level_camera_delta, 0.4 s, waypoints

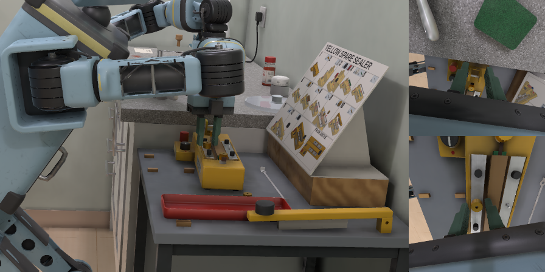R 47 450 1675, 0 100 0, 93 0 36, 30. L 43 350 1909, 0 100 0, 100 0 9, 30. Base. Camera 536, 2 25 97, 100 -9 0

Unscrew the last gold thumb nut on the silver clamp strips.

R500500500500610500500 L500499500
